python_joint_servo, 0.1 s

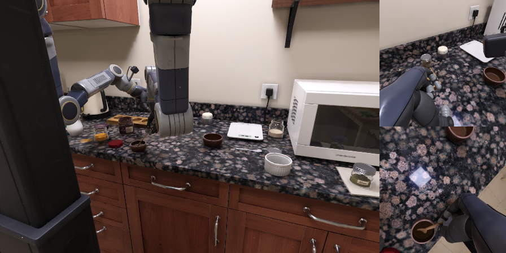R joints -29 18 -8 85 5 -102 118, 377 46 94, -13 62 -77, 13 -76 -63, 0, tips 15 40 124, 16 55 125, 6 45 63, -10 43 56, -22 42 51. L joints -1 12 4 89 37 -71 -7, 500 80 151, -11 -54 -83, -98 21 0, 22, tips 17 -21 106, 17 -72 108, 6 -44 74, -10 -41 66, -22 -39 59. Torso joints 825. Base. Camera -315 -395 409, 88 33 -35, 35 -94 -1
right.servo_j([-0.509, 0.313, -0.147, 1.476, 0.092, -1.788, 2.056])
right.gripper.move(0.000)
right.move_thumb(0.015, 0.040, 0.124)
right.move_index(0.016, 0.055, 0.125)
right.move_middle(0.006, 0.045, 0.063)
right.move_ring(-0.010, 0.043, 0.056)
right.move_little(-0.022, 0.042, 0.051)
left.servo_j([-0.009, 0.211, 0.070, 1.558, 0.653, -1.242, -0.118])
left.gripper.move(0.022)
left.move_thumb(0.017, -0.021, 0.106)
left.move_index(0.017, -0.072, 0.108)
left.move_middle(0.006, -0.044, 0.074)
left.move_ring(-0.010, -0.041, 0.066)
left.move_little(-0.022, -0.039, 0.059)
torso.move(0.825)
base.move(0.000, 0.000, 0.000)

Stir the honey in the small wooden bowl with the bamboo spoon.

right.servo_j([-0.505, 0.283, -0.147, 1.511, 0.089, -1.793, 2.053])
right.gripper.move(0.001)
right.move_thumb(0.017, 0.050, 0.121)
right.move_index(0.018, 0.046, 0.122)
left.servo_j([-0.009, 0.212, 0.070, 1.557, 0.652, -1.241, -0.118])
left.move_thumb(0.017, -0.021, 0.107)
left.move_little(-0.021, -0.039, 0.059)
